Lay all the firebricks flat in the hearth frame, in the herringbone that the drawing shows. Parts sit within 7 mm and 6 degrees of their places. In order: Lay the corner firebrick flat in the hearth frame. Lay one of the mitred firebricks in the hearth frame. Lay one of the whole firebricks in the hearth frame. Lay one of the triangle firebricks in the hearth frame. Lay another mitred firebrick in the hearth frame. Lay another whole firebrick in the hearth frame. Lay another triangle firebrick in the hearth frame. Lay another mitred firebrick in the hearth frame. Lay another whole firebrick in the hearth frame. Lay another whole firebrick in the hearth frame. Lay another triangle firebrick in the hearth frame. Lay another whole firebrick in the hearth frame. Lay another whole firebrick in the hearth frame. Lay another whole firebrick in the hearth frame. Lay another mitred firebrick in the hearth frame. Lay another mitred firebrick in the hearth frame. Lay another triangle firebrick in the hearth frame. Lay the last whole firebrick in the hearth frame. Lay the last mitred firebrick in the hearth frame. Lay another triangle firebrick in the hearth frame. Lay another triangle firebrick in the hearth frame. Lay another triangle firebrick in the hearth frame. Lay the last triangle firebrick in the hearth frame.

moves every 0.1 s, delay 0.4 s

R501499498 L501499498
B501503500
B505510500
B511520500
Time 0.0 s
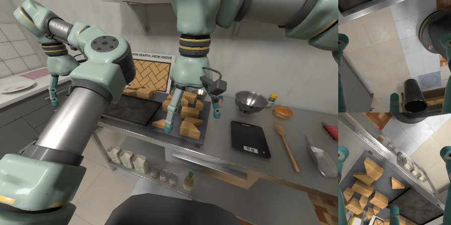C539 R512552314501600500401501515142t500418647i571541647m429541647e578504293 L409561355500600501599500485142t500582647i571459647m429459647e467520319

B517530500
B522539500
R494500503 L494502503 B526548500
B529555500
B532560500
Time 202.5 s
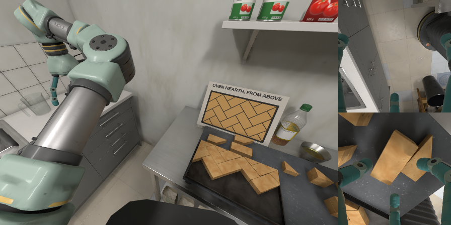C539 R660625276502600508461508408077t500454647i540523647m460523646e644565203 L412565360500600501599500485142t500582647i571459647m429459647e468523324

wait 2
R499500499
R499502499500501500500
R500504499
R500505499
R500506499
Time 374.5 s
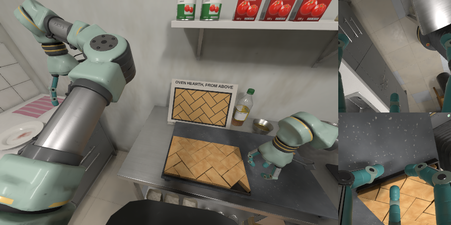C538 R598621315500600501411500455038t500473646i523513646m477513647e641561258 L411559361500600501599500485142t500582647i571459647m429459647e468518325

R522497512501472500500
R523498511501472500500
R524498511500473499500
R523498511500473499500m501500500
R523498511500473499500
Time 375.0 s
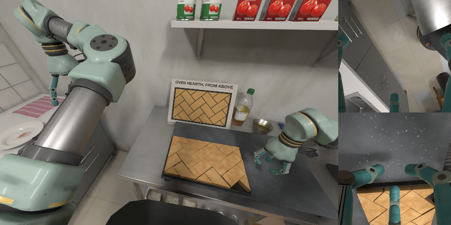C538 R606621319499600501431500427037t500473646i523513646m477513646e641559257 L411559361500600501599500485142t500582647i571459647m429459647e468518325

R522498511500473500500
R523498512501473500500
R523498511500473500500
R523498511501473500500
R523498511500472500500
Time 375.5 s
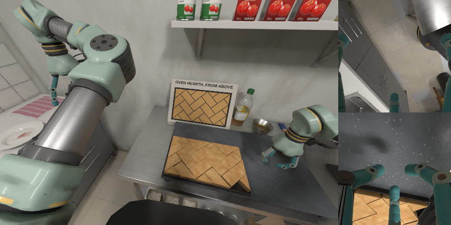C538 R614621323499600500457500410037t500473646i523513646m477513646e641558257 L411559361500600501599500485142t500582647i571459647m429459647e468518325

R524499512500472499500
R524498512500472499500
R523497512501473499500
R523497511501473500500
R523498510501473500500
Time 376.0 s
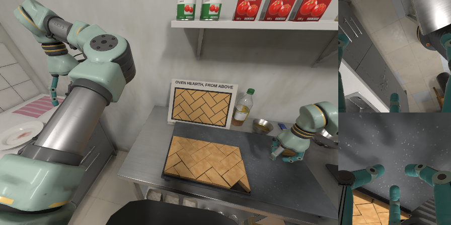C538 R624621328499600500495500400037t500473646i523513646m477513646e640556259 L411559361500600501599500485142t500582647i571459647m429459647e468518325

R523498510500473500500
R523499510500473500500
R522499511500473500500
R522500511500473499500
R522499511500473499500
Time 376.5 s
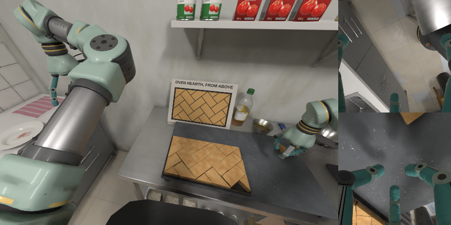C538 R634621332499600500529501404037t500473646i523513646m477513646e639555262 L411559361500600501599500485142t500582647i571459647m429459647e468518325

R522499511501473499500
R522497511501474500500
R521497510501476500500
R518497509500478500500
R517497508500480499500
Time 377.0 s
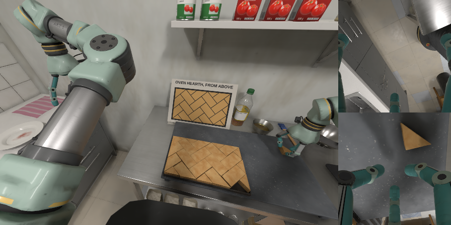C538 R642621336499600499557500418037t500473646i523513646m477513646e637554266 L411559361500600501599500485142t500582647i571459647m429459647e468518325

R514498507500482499500
R512500506500484500500
R508507504500488500500
R505514503500492500500
R501518501
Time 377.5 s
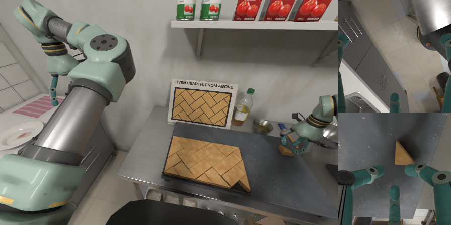C538 R651621340499600499581501441037t500473646i523513646m477513646e634554273 L411559361500600501599500485142t500582647i571459647m429459647e468518325

R499517500
R499513499
R499509498
hold
hold
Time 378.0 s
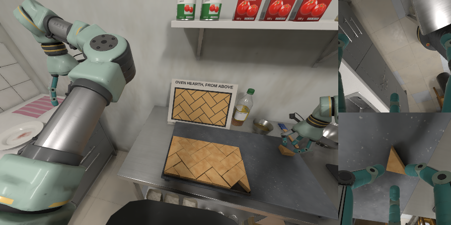C538 R654624342499600499588501452037t500473646i523513646m477513646e632556276 L411559361500600501599500485142t500582647i571459647m429459647e468518325

hold
hold
hold
hold
R498498498
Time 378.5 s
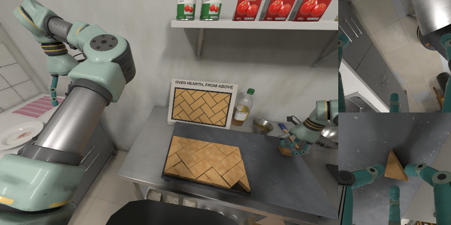C538 R654628342499600499588501453037t500473646i523513646m477513646e631558276 L411559361500600501599500485142t500582647i571459647m429459647e468518325

hold
R497497497
hold
R498497498
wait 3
R498499498
R497501498
R497503498
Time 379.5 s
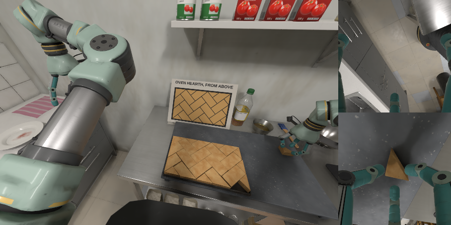C538 R654628342499600499588501453037t500473646i523513646m477513646e631558276 L411559361500600501599500485142t500582647i571459647m429459647e468518325

R496504498501500499500
R497504498
R497505498
R498505498
R498505498
R498506498
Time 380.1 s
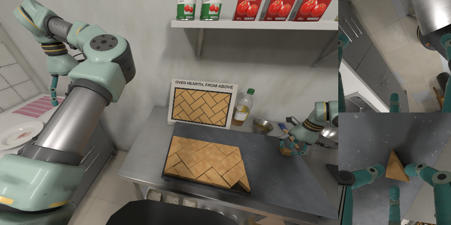C538 R653630342499600500588500453037t500473646i523513646m477513646e632558276 L411559361500600501599500485142t500582647i571459647m429459647e468518325

R498506498
R498505498
hold
hold
R498499499
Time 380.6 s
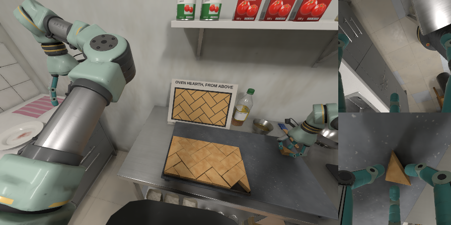C538 R653633341500600500588500453037t500473646i523513646m477513646e632560275 L411559361500600501599500485142t500582647i571459647m429459647e468518325

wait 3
Rt500504500i496498500m504498500
hold
Rt500504500m504498500
Rt500504500i496498500m504498500
Rt500504500i496498500m504498500
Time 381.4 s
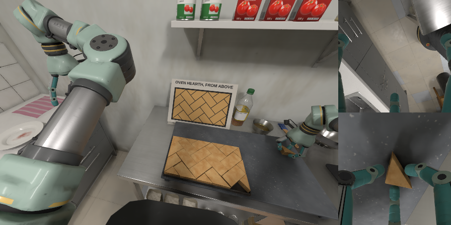C538 R653634342500600500588500453037t500474646i523513646m477513646e632560276 L411559361500600501599500485142t500582647i571459647m429459647e468518325

Rt500504500i499499500m504497500
Rt500501500i498499499m502499499
R499498498t500504498i493496497m506496497
Rt500507497i489494495m509494495
Rt500506497i492495496m507496496
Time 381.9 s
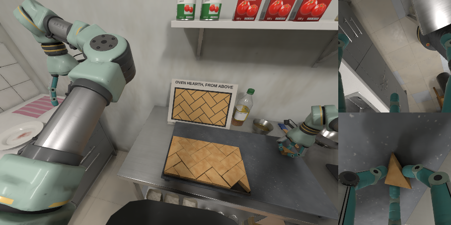C538 R653634342500600500588500453026t500479647i519511647m482510647e631560276 L411559361500600501599500485142t500582647i571459647m429459647e468518325

hold
Rm507497497
Rt500505498
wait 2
R498494499
R498490499
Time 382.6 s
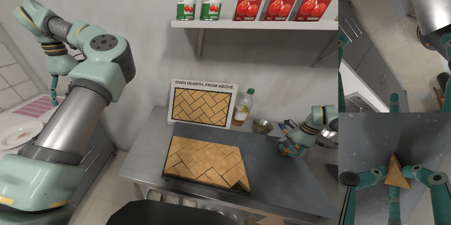C538 R653634341500600500588500453024t500480646i518511646m483510646e632560275 L411559361500600501599500485142t500582647i571459647m429459647e468518325

R499483498
R500476498t500506498m508497497
R499467498500501500500i492494497
R495463497500504500500i492494496
R488468494500509500500t500506497i491494496m508496496
R480479490500515500500t500507497i490494495m508495496
R473490486500520500500i489494495m509495496
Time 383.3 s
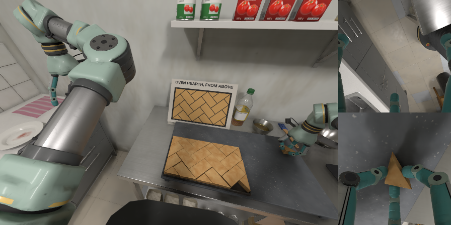C538 R654631341499600500588500453024t500480646i518511646m483510646e632559275 L411559361500600501599500485142t500582647i571459647m429459647e468518325

R468496484500524500500
R467498483500525501500t500508497
R467499483500526501500
R467499483500526501500
R467498484500526500500
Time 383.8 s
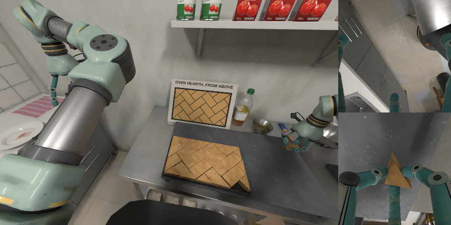C538 R650621340500600500582500443024t500480646i518510646m484510646e635554271 L411559361500600501599500485142t500582647i571459647m429459647e468518325

R468497483500526500500
R468496483500526500500
R468496482500527500500
R467497483500527500500e502500496
R467497482499527501500
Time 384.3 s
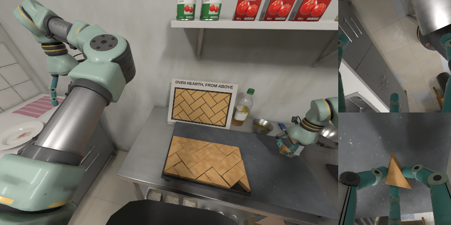C538 R636621334499600501556501417024t500480646i518511646m484510646e639554263 L411559361500600501599500485142t500582647i571459647m429459647e468518325

R467497482500526501500
R467497482500526501500
R467497481500526500500
R468497480500526500500
R469497479500526500500
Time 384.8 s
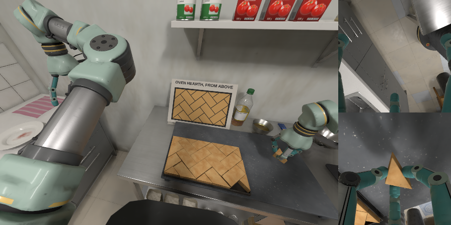C538 R625621328499600501525501403024t500480646i518511646m484510646e640555259 L411559361500600501599500485142t500582647i571459647m429459647e468518325

R469498481500526500500
R469499482499526500500
R469499483499527501500
R469498483500527501500
R469498482500526500500
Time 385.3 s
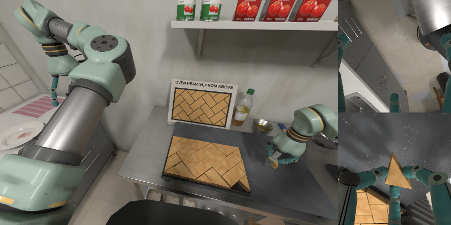C538 R614620322500600501496501400024t500481646i518511646m484510646e641556257 L411560361500600501599500485142t500582647i571459647m429459647e468518325

R468497482500526500500
R468498482499526500500
R467497483500526500500
R467498482500526500500i489493495m510496496
R466499482500526500500
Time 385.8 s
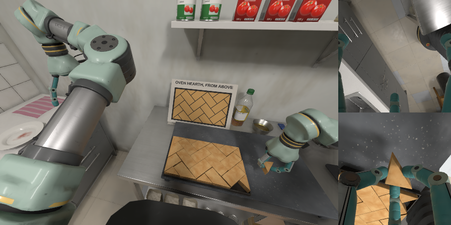C538 R602620316500600501459501409024t500481646i518511646m484510646e641558257 L411560361500600501599500485142t500582647i571459647m429459647e468518325

R467499482500526501500
R467499483500526501500
R469498484500525501500
R471498485499523500500
R474498486499521500500
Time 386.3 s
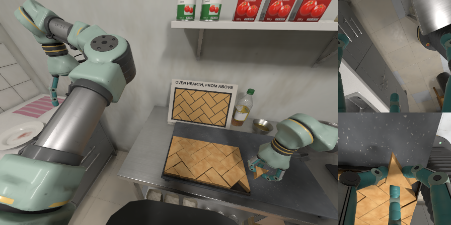C538 R590620310500600501432501427024t500481646i518511646m484510646e640561260 L411560361500600501599500485142t500582647i571459647m429459647e469518325

R477498487499519500500
R479498489500517500500
R481498490500516500500
R484501491500513500500
R486506492500511500500
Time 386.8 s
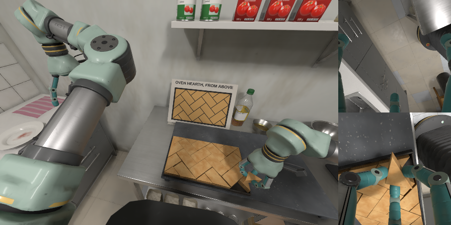C538 R580620305500600501413500451024t500481646i518511646m484510646e637564265 L411560361500600501599500485142t500582647i571459647m429459647e469518325

R491510493
R495512495
R498510497
R499508499
hold
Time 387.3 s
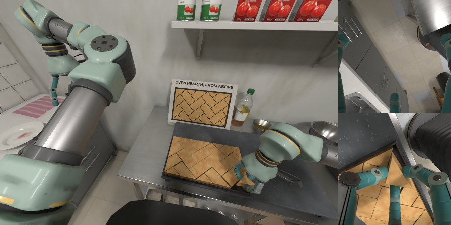C538 R573621302500600501405500468024t500481646i518511646m484510646e635568268 L411560361500600501599500485142t500582647i571459647m429459647e469518325

hold
hold
hold
hold
hold
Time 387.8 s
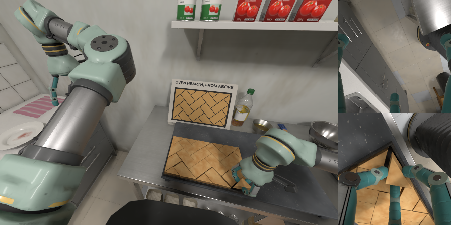C538 R573625302500600501405500470024t500481646i518511646m484510646e635570267 L411560361500600501599500485142t500582647i571459647m429459647e469518325

hold
R500499499
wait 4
R499500500500501499500
R499502500
R499503500500502499500i488493494m509497496
R500504500
R500503500
R500503501
R499503501e500499501
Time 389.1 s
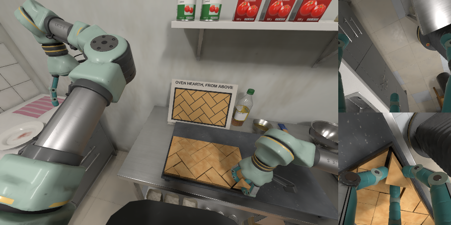C538 R573625302500600501405501470024t500481646i518511646m484510646e635570268 L411560361500600501599500485142t500582647i571459647m429459647e469518325

R499504501
R499504501
R500504501
R500504500
R500503500
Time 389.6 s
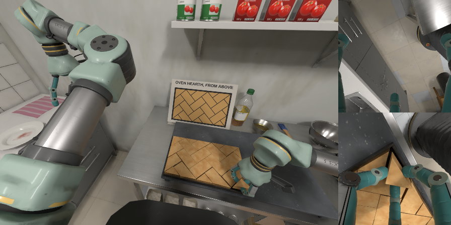C538 R573627302501600501404501471024t500481646i518511646m484510646e635571268 L411560361500600501599500485142t500582647i571459647m429459647e469518325

hold
R500500499
hold
hold
R499499498
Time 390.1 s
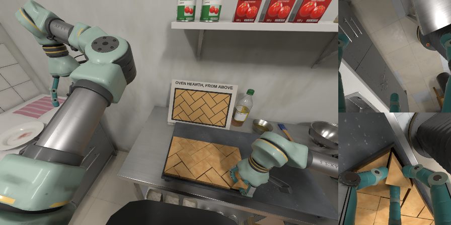C538 R573630303501600501404501471024t500481646i518511646m484510646e635572268 L411560361500600501599500485142t500582647i571459647m429459647e469519325

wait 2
R499499498t501505498i491495496m506497498
Rt500502499i497498499m502499499
R499499498t500499500i501500500m499500500
Rt500498500i502501500m498501500
Rt500497500i503502500m497502500
Rt500496500i503502500m496503500
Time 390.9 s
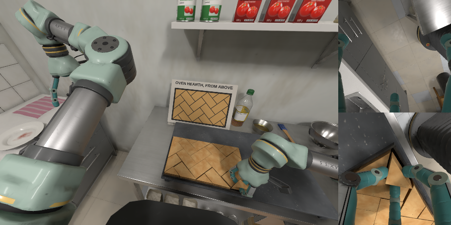C538 R574630303501600501404501471024t500481646i518511646m484510646e635572267 L411560361500600501599500485142t500582647i571459647m429459647e469518325

Rt500495500m494504500
Rt500495501m494504501
Rt500495501m495503501
Rm496502501
hold
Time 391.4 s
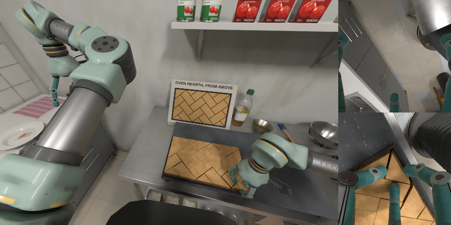C538 R574630303501600501404501471031t500477646i522512647m481511646e635572267 L411560361500600501599500485142t500582647i571459647m429459647e469519325

Rt500498500m497501501
hold
Rt500499500
Rt500501500m498500501
Rt500502500
hold
R499499499m499500501
R499497499
R500494499m499499501
R500488499
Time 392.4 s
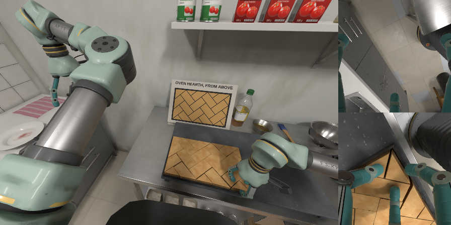C537 R573630303501600501404501471039t500472647i523513647m476514646e635572267 L411560361500600501599500485142t500582647i571459647m429459647e469519325

R499484498501500500500m501499500
R499481498
R499482498
R499486498m501500499
R499491499500500501500
R499495499
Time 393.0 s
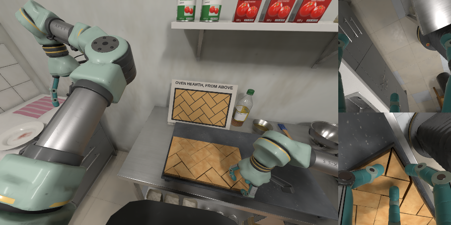C538 R574627302501600501404501471039t500473647i523513647m475513647e635571267 L411560361500600501599500485142t500582647i571459647m429459647e469519325

hold
hold
hold
R500495499t500498500i502501500m498501500
R501490500t500496500i504502500m496502500
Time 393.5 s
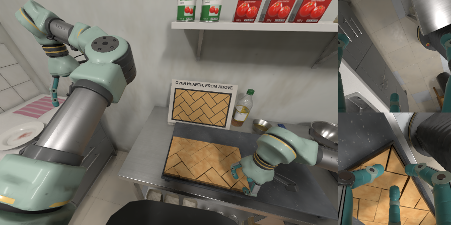C538 R574623302500600501404500471038t500473647i523513647m477513646e636568267 L411560361500600501599500485142t500582647i571459647m429459647e469518325

R503481501500498499500t500494500i506504500m494504500
R505474502500497499500t500497500i503502500m497502500
R512466504500493500500t500490500i509505500m491505500
R519461507500490500500t500496500i503502500m497502500
R528459510500485500500t500490500i509505500m491505500
R534461513500482500500t500497500i503502500m497502500
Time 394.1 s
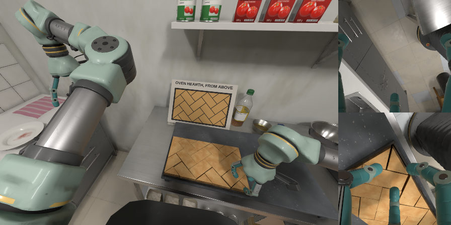C538 R574621303500600501404500471048t500468647i527516647m472516646e636566267 L411560361500600501599500485142t500582647i571459647m429459647e469518325

R535465514500481500500t500490500i509505500m491506500
R533468513500481500500t500497500i503502500m497502500
R530472512500482499500t500490500i509505500m491505500
R527476511500483499500t500497500i503502500m497502500
R524479510500485499500t500490500i510506500m491505500
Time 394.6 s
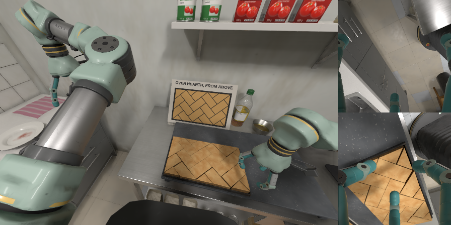C538 R581609305500600501409501459066t500459647i535520647m465520647e639558264 L411560361500600501599500485142t500582647i571459647m429459647e469518325

R521481508500487500500t500497500i504502500m497502500
R518483507500488500500t500490500i510505499m490505500
R515485505500490500500t500496500i503502499m496502500
R512488504500492499500t500489500i510506500m490506500
R509490503500494499500t500497500i503502500m497502500
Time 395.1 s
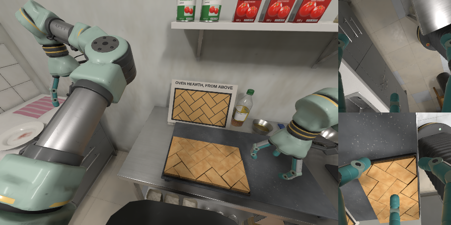C538 R594598311500600501422501437088t500447647i545526647m455526647e641550258 L411560361500600501599500485142t500582647i571459647m429459647e469519325

R505493502t500490500i509505500m491505500
R503495502500497500500t500486500i513508500m486508500
Rt500483500i516509499m484509499
Rt500489500
R499498499t500494499
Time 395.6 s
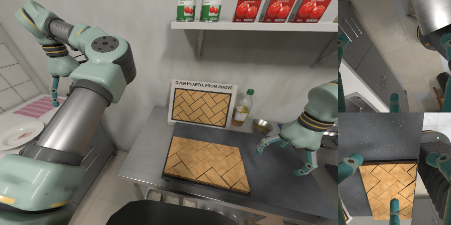C538 R599594313500600501429501429109t500438647i554531647m446531647e641548257 L411560361500600501599500485142t500582647i571459647m429459647e469519325

Rt500497499i502501500m498501500
hold
Rt500499500
hold
hold
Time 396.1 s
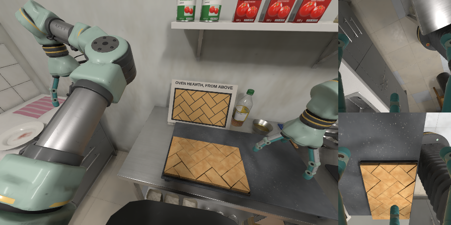C538 R600593313500600501431500427142t500419647i570540646m430540646e641547257 L411560361500600501599500485142t500582647i571459647m429459647e469518325

hold
hold
hold
hold
hold
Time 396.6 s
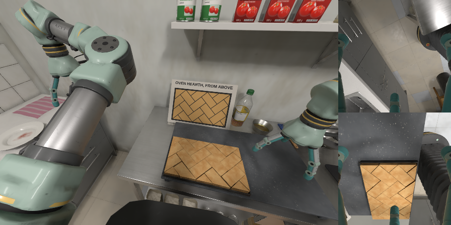C538 R600593313500600501431500427142t500418647i571541646m429541646e641547257 L411560361500600501599500485142t500582647i571459647m429459647e469519325

hold
hold
hold
hold
hold
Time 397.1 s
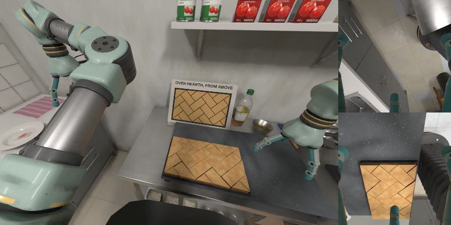C538 R600593313500600501431500427142t500418647i571541646m429541646e641547257 L411560361500600501599500485142t500582647i571459647m429459647e469519325

done
